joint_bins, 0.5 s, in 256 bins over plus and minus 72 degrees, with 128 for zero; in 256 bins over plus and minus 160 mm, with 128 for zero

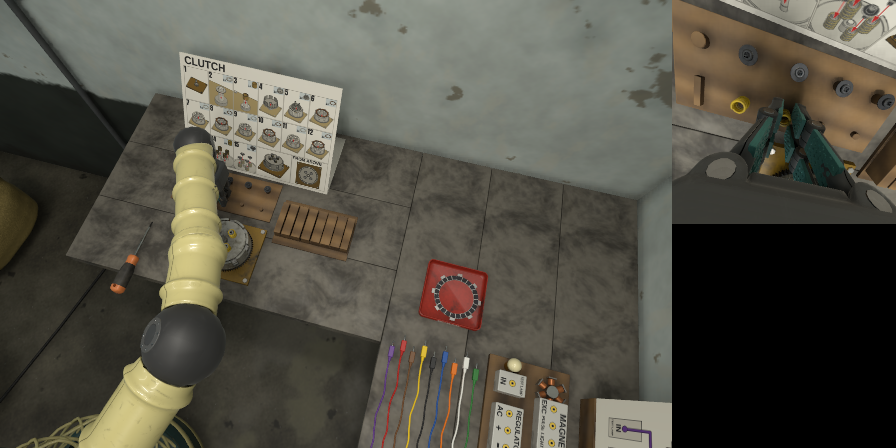R joints 116 16 48 72 -53 -68 -150, 907 -71 39, 0 0 -100, 17 -99 0, 14. Torso joints 480. Base. Camera 542 -581 1071, 37 17 -91, 41 -91 0

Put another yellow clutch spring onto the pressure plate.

130 128 128 129 129 126 128 0 128 128 128 128
